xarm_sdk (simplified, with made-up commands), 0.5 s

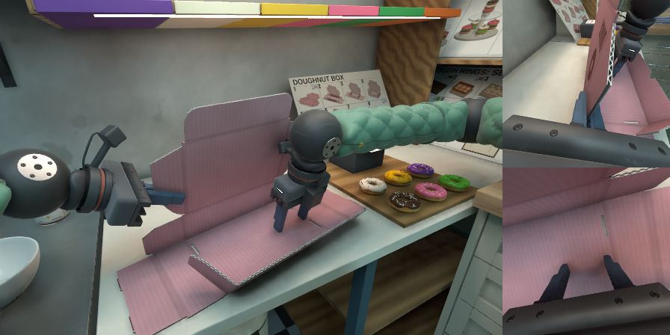R 612 -55 17, 26 2 -96, 6 -100 0, 60. L 678 162 117, 15 -87 -46, -97 -3 -25, 2. Base. Camera 245 258 354, 79 -47 -40, -53 -85 -4
right.set_servo_cartesian([612.3, -54.5, 16.7, -179.9, -15.2, 3.5])
right.set_gripper_position(466)
left.set_servo_cartesian([678.2, 162.1, 117.5, -151.6, -58.4, -112.7])
left.set_gripper_position(19)
base.move(0.0, 0.0, 0.0)

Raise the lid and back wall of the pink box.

right.set_servo_cartesian([612.9, -55.8, 0.9, -180.1, -15.0, 2.2])
right.set_gripper_position(467)
left.set_servo_cartesian([649.6, 160.6, 105.1, -149.1, -57.8, -115.3])
left.set_gripper_position(0)
